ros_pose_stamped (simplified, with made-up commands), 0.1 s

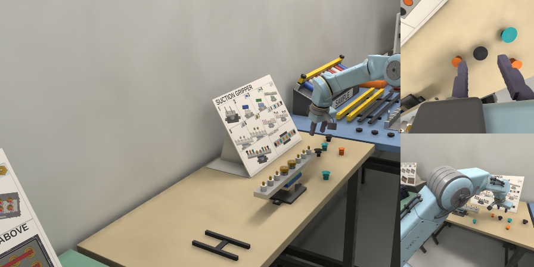R 672 -331 102, 26 -11 -96, -39 -92 0, 43. Base. Camera 28 1241 715, 56 -76 -34, -81 -58 -5
pose: {position: {x: 0.6719, y: -0.3313, z: 0.1016}, orientation: {x: 0.970, y: -0.195, z: 0.141, w: 0.030}}
gripper: {position: 0.0428}
base: {forward: 0.0000, left: 0.0000, turn_left: 0.000}

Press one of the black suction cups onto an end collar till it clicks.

pose: {position: {x: 0.6758, y: -0.3825, z: 0.0916}, orientation: {x: 0.968, y: -0.175, z: 0.179, w: 0.032}}
